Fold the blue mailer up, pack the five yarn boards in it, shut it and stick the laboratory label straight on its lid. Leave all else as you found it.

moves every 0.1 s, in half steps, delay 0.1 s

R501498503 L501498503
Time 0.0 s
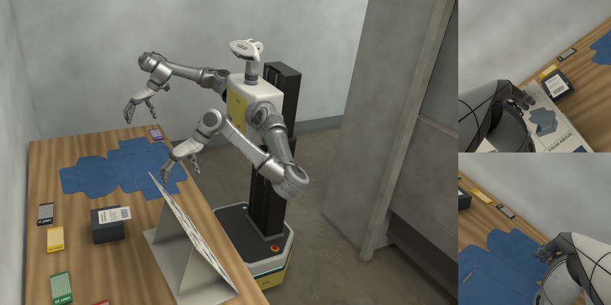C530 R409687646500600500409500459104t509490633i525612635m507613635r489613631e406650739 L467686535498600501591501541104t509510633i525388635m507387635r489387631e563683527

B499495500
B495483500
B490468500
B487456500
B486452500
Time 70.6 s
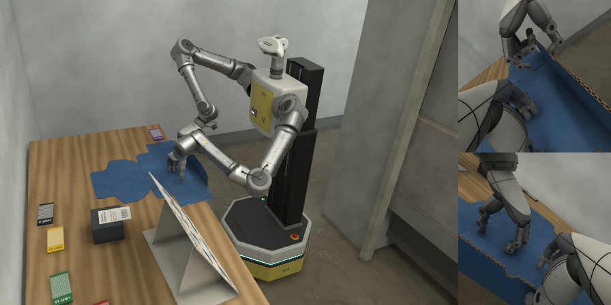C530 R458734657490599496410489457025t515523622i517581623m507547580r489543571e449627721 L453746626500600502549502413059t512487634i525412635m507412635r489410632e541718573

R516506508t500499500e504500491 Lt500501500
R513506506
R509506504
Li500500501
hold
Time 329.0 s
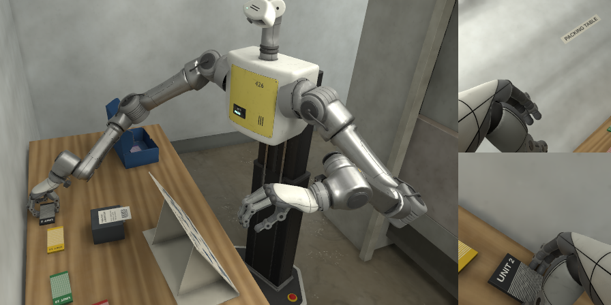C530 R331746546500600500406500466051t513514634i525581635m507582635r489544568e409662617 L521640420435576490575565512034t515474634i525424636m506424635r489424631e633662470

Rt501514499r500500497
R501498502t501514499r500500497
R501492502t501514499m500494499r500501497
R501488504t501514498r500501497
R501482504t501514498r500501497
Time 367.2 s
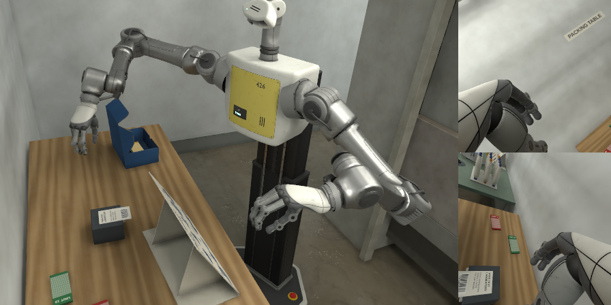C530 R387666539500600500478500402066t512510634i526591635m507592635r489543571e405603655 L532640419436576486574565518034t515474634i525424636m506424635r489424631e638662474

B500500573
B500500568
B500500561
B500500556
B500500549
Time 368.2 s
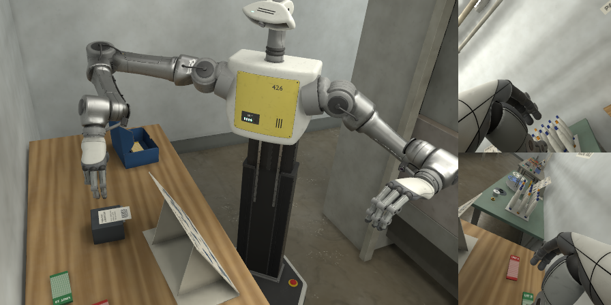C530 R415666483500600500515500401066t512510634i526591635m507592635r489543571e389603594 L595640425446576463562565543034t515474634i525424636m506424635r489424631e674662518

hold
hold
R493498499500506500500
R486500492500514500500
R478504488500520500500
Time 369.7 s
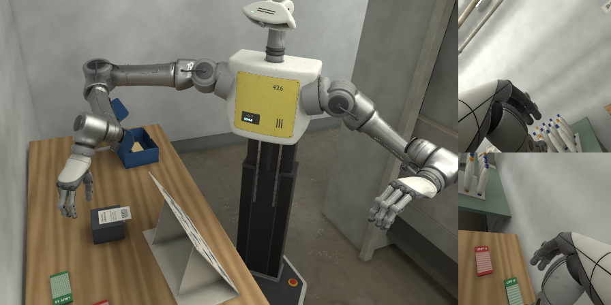C530 R400677472500600499465499406066t512510634i526591635m507592635r489543571e389616584 L596640425446576463562565544034t515474634i525424636m506424635r489424631e675662519

R475542485500526503500
R477544487501528501500
R478546488500528500500
R480546487499528501500
R480548487499528501500
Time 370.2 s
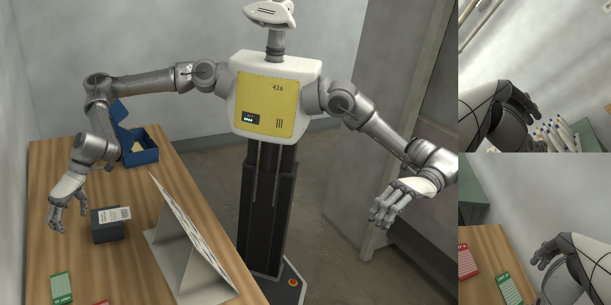C530 R394688468500600500443500418066t512510634i526591635m507592635r489543571e390627578 L596640425446576463562565544034t515474634i525424636m506424635r489424631e675662520

R480550487499528501500e513542468
R481554488499528501500
R481554488500526503500
R481556488501526501500
R481556485499528501500
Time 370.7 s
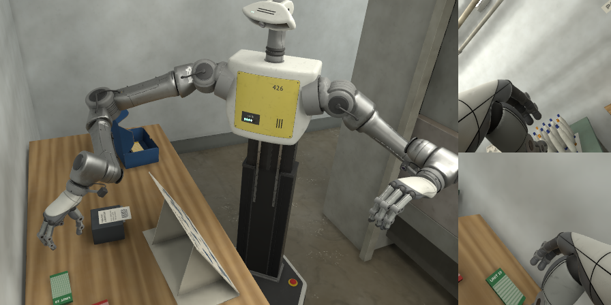C530 R388702464500600500424500435066t512510634i526591635m507592635r489543571e393638570 L596640425446576463562565544034t515474634i525424636m506424635r489424631e675662520

R482556487499528501500
R484556488499526501500
R484558488499524501500
R485566489499516501500e527536468
R484572491
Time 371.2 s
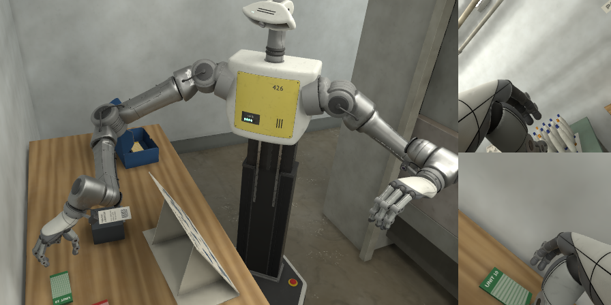C530 R384716460500600500412500453066t512510634i526592635m507592635r489543571e400650562 L596640425446576463562565544034t515474634i525424636m506424635r489424631e676662520

R486576492
R488576492
R491560495
R494542497
R497522500
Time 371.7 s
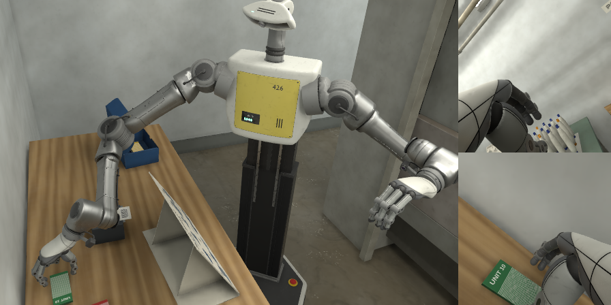C530 R380736458499600500411499455066t512510634i526592635m507592635r489543571e406659556 L596640425446576463562565544034t515474634i525424636m506424635r489424631e675662520

hold
R500498503500500500500
hold
hold
R499502501
R499508501
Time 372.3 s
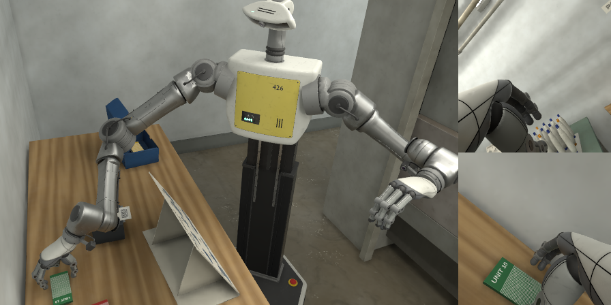C530 R380738458499600500411499455066t512510634i526592635m507592635r489543571e408661555 L596640425446576463562565544034t515474634i525424636m506424635r489424631e675662520

R501512501
R501514501
R503518500
R503520500
R501516499
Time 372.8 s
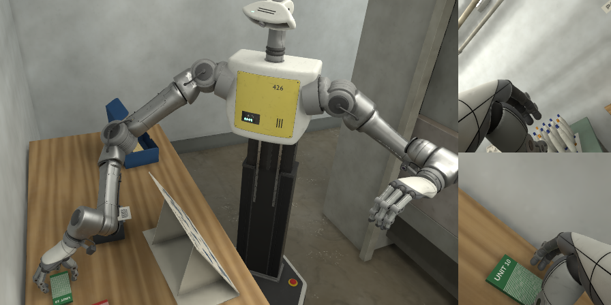C530 R380743457499600500411499455066t512510634i526592635m507592635r489543571e409663554 L596640425446576463562565544034t515474634i525424636m506424635r489424631e675662520

R500514500e507504490
R501510501e505502491
R500508503e505502494
hold
hold
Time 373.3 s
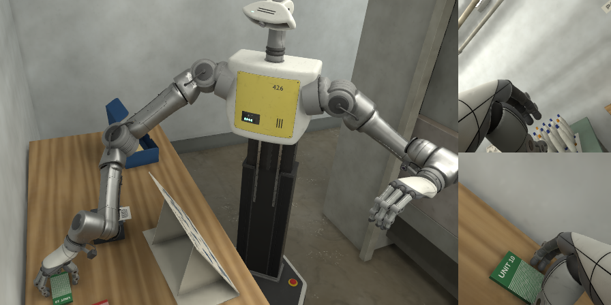C530 R380746457499600500411499455066t512510634i526592635m507592635r489543571e411664553 L596640425446576463562565544034t515474634i525424636m506424635r489424631e675662520

hold
R499502501
R499504501
Rt500501500m500500501
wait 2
Rt501504500i500496500m500497500
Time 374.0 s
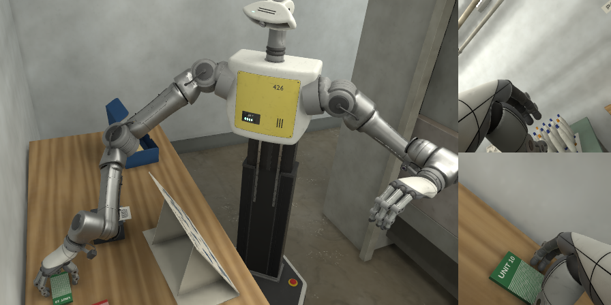C530 R380746457499600500411499455066t512509634i526592635m507591635r489543571e411664552 L596640426446576463562565544034t515474634i525424636m506424635r489424631e675662520

Rt501507500i500492500m500494500
Rt502511500i500489500m500490500
Rt502512500i500495500m500489500
Rt502511500i499495500m500495500
Rt500501500i499500500m500501500
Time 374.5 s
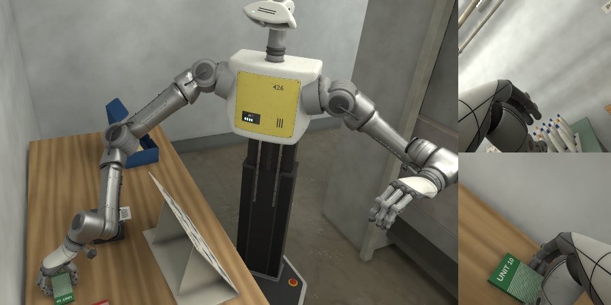C530 R380746457499600500411499455053t512513634i526582635m507582635r489543571e411664552 L596640426446576463562565544034t515474634i525424636m506424635r489424631e675662520

Rt500505500i499497500m500498500
Rt500510499i500495499m500495499r500500497
Rt501514499i500494500m500494499
Rt501514499r500500497
Rt501515498i499493499m500494499r500500497
R500502503t501515498m500493499r500500497
R500498503t501515499r500500497
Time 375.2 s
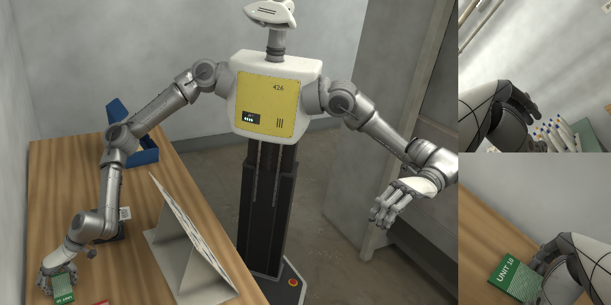C530 R380746457499600500411499455050t513514634i526581636m507581635r489543567e411664552 L596640425446576463562565544034t515474634i525424636m506424635r489424631e675662520

R500494503t501515498r500501497
R500488503t501515498r500501497
R500482503t501515498r500501497
R503476503t500514498m499493498r500501498
R503478503t500514498
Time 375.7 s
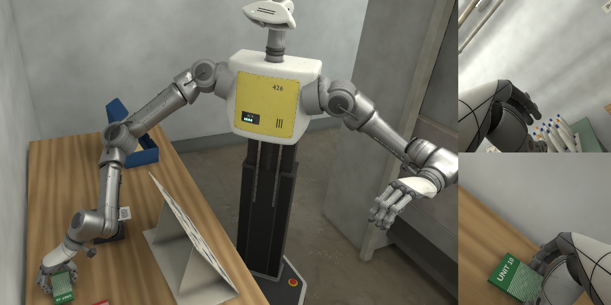C530 R380744457499600500411499455050t513515634i526581635m507581636r489544562e410663553 L596640425446576463562565544034t515474634i525424636m506424635r489424631e675662520

Rt500514498r500502499
Rt500515498
Rt500515498
Rt500515498
R503486503t500515498
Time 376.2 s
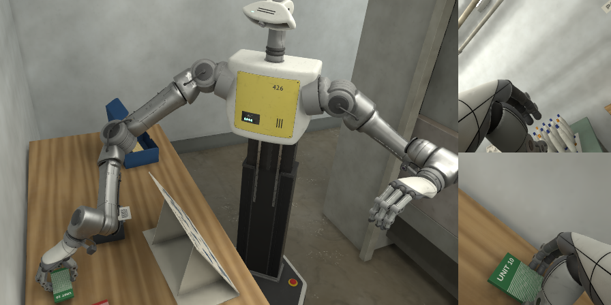C530 R380741457499600500411499455050t513514634i526581635m506581635r489547560e409662554 L596640425446576463562565544034t515474634i525424636m506424635r489424631e675662520

R505466507t500515498
R507442510t500515498
R510422512t500515498e470462518
R513412512t500515498e468456517
R515414511t500515498e474458514
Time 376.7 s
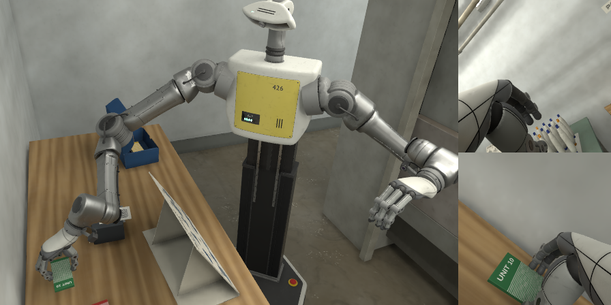C530 R382728459499600499411499455050t513514634i526581635m506581635r489547560e405658558 L596640425446576463562565544034t515474634i525424636m506424635r489424631e675662520

R519424509500494500500t500515498i500493499
R520436510501488499500t500515498
R520444513501482499500t499515498
R520446513501478499500t499515498
R519448512501476499500t499515498
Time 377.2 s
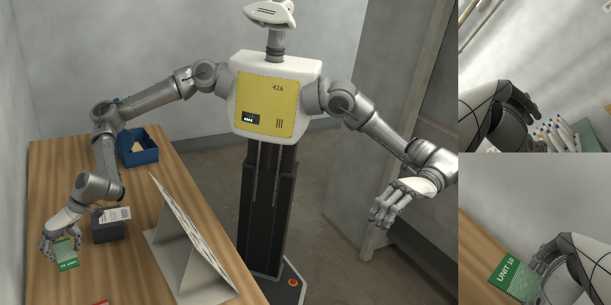C530 R387711461499600499415498447050t513514634i526581635m507581635r489547560e398648563 L596640425446576463562565544034t515474634i525424636m506424635r489424631e675662520

R517446511500474500500t499515498
R517446511500474500500t499515498e481456521
R518448513501474499500t499515498
R519448512501474499500t499515498
R520448513500474497500t499515498
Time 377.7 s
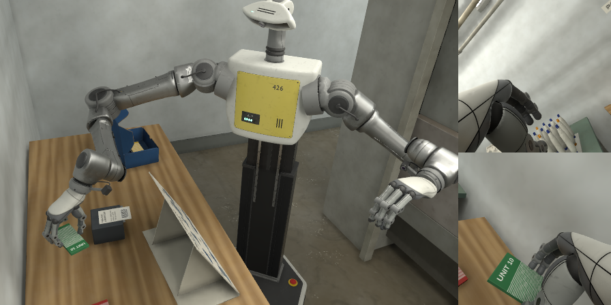C530 R392698464499600500430499428050t513514634i526581635m507581635r489547560e393638570 L596640425446576463562565544034t515474634i525424636m506424635r489424631e675662520

R520450513499474499500t499515498
R520452513500474500500t499515498
R522456512501476499500t499515498
R522456512501476499500t499515498
R522458515500474500500t499515498
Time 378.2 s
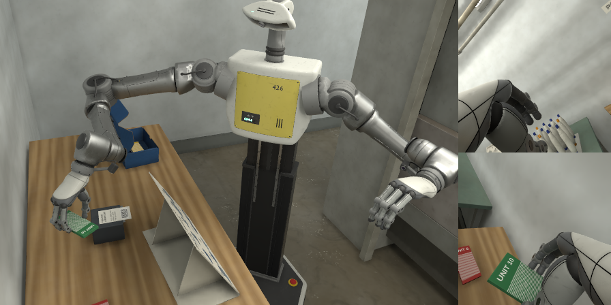C530 R398686467499600499448499414050t513514634i526581635m507581635r489547560e390628576 L596640426446576463562565544034t515474634i525424636m506424635r489424631e675662520

R523458516499474499500t499515498
R522460517500474497500t499515498
R522464515501474499500t499515498
R523466513500474500500t499515498
R523468513500476500500t499515498
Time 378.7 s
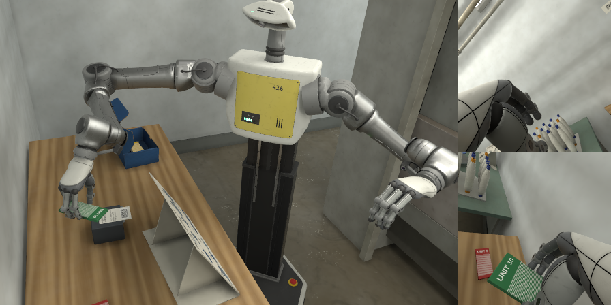C530 R404676470499600499470499405050t513514634i526581635m507581635r489547560e389619581 L596640426446576463562565544034t515474634i525424636m506424635r489424631e675662520

R525470515501476499500t499515498
R525472515500474497500t499515498
R525474515499474499500t499515498m500493498
R525478515500474500500t498515498
R528482514500474500500t498515498
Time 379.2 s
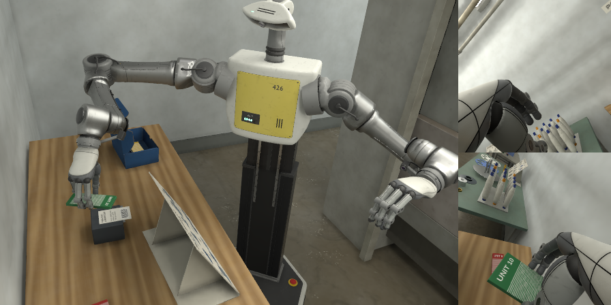C530 R410669473500600498493498400050t513514634i526581635m507581635r489547560e388612585 L596640425446576463562565544034t515474634i525424636m506424635r489424631e675662520

R528486514501476499500t498515498
R526488513501476499500t498515498
R525492515500478500500t498515498e500482503
R520494513500482500500t498515498
R516496509500486500500t498515498
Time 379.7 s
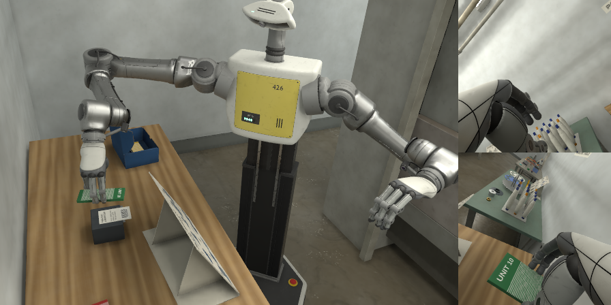C530 R417666477500600499515499401050t513514634i526581635m507581635r489547560e389607587 L596640425446576463562565544034t515474634i525424636m506424635r489424631e675662520

R510498507500490497500t498515498
Rt498515498
Rt498515498
Rt498515498
Rt498515498
Rt498515498 B500500499
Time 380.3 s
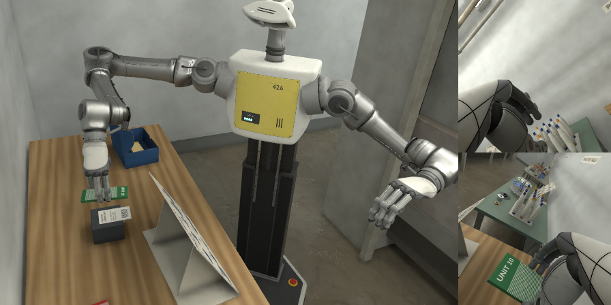C530 R418666477501600499520499402050t513514634i526581635m507581635r489547560e389605587 L596640425446576463562565544034t515474634i525424636m506424635r489424631e675662520

Rt498515498 B500500493
Rt498515498 B500500485
Rt498515498 B500500476
Rt498515498 B500500467
Rt498515498 B500500459
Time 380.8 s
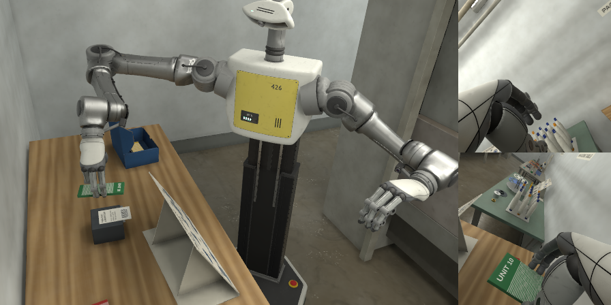C530 R413666484501600499515499401050t513514634i526581635m507581635r489547560e389605593 L588640423444576466564565541034t515474634i525424636m506424635r489424631e673662515

Rt498515498 B500500452
Rt498515498 B500500445
Rt498515498 B500500439
Rt498515498 B500500433
Rt498515498 B500500428
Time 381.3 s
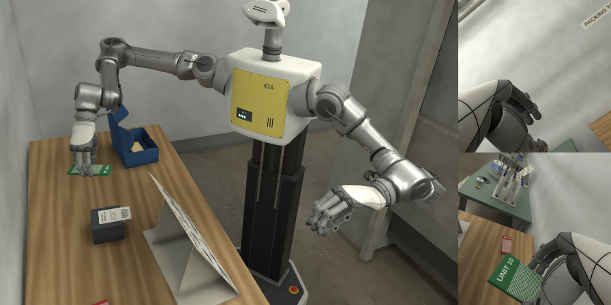C530 R396666512501600499496499400050t513514634i526581635m507581635r489547560e393605622 L555640418439576477571565528034t515474634i525424636m506424635r489424631e658662493

Rt498515498 B500500423
Rt498515498 B500500420
Rt498515498 B500500417
Rt498515498 B500500415
Rt498515498 B500500413
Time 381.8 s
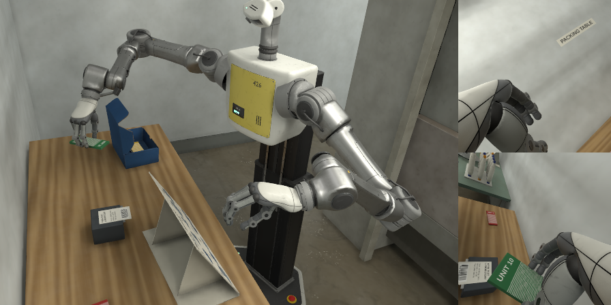C530 R381666559500600499467499405050t513514634i526580635m507581635r489547560e409605664 L507640423435576495576565506034t515474634i525424636m506424635r489424631e628662466

Rt498515498 B500500414
Rt498515498 B500500415
Rt498515498 B500500416
Rt498515498 B500500419
Rt498514498 B500500422
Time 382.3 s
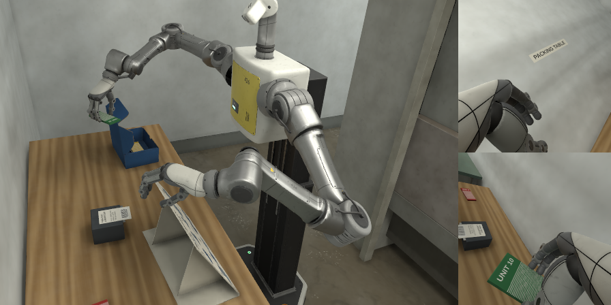C530 R380666606500600498442499418050t513514634i526580635m507581635r489547560e440605703 L464640441436576514574565485034t515474634i525424636m506424635r489424631e587662447

Rt498514498 B500500426
Rt498515498 B500500431
R504498499502500501500t498515498 B500500437
Rt498515498 B500500442
Rt498515498 B500500449
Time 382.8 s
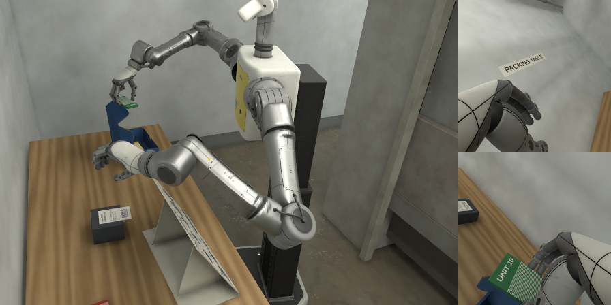C530 R393666652499600499422499438050t513514634i526580635m507581635r489547560e474605726 L427640470443576531567565465034t515474634i525424636m506424635r489424631e549662442

Rt498515498 B500500457
R502498499t498515498 B500500465
Rt498515498 B500500473
Rt498515498 B500500481
Rt498515498 B500500490
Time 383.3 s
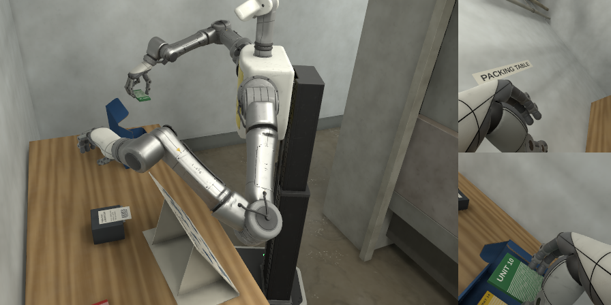C530 R403666672499600500414499449050t513514634i526580635m507581635r489547560e496606736 L412640488447576538562565456034t515474634i525424636m506424635r489424631e528662443

Rt497515498
Rt497515498
Rt497515498
Rt497515498
Rt497515498
Rt497515498
Rt497515498
Rt497515498
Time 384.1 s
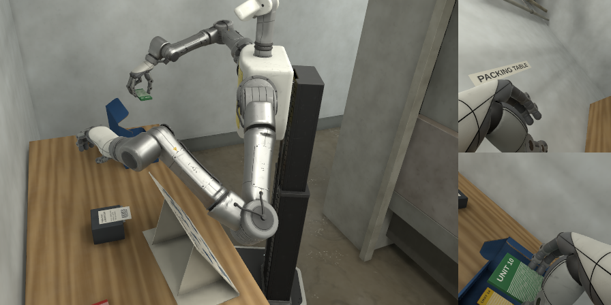C530 R404666674499600500413499450050t513514634i526580635m507581635r489547560e499606737 L411640489448576539561565455034t515474634i525424636m506424635r489424631e526662443

Rt497515498
Rt497515498
R503502501t497515498
R501516502t497515498
R500536504t497515498
R498556505t497515498
R498570508500502500500t497515498
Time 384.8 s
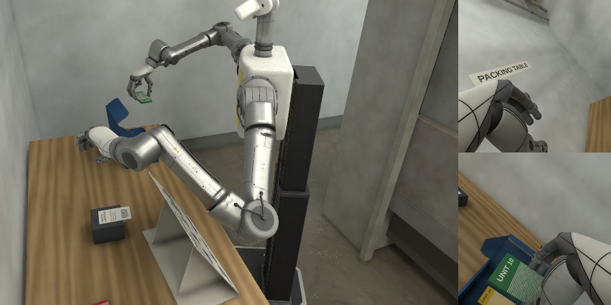C530 R404671674499600500414499450050t513514634i526580635m507581635r489547560e498608737 L411640489448576539561565455034t515474634i525424636m506424635r489424631e526662443

R499574510t497515498
R500576512t497515498
R499574507t497515498
R500576504500502500500t497515498
R499576503t497515498
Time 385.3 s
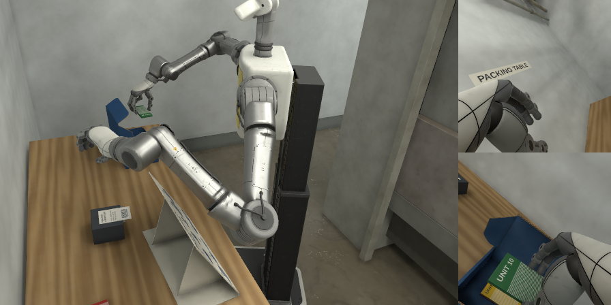C530 R403691676499600500413499451050t513514634i526580635m507581635r489547560e497619736 L411640489448576539561565455034t515474634i525424636m506424635r489424631e526662443

R497576502501502502500t497515498
R489572501t497515498
R483570498t497515498
R476568493t497515498
R474570489t497515498
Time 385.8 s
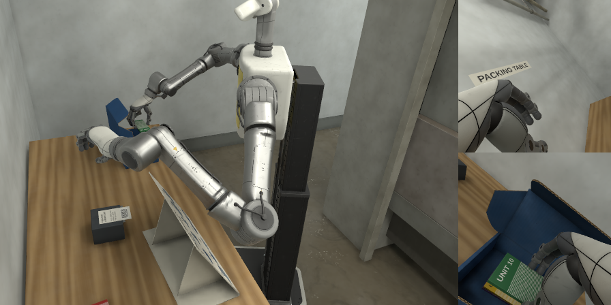C530 R400711676500600500413499452050t513514634i526580635m507581635r489547560e494633733 L411640489448576539561565455034t515474634i525424636m506424635r489424631e526662443

R475570489t497515498
R481568490t497515498
R486564492t497515498
R490556494t497514498e482536476
R491546496t497514498
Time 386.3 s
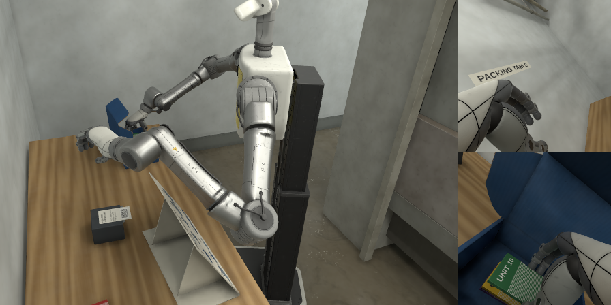C530 R394729674500600500413500452050t513514634i526580635m507581635r489547560e489647725 L411640489448576539561565455034t515474634i525424636m506424635r489424631e526662443

R493534499t497515498
R499526498t497515498
R503520501t497515498
R503516501t497515498
R501512502t497515498
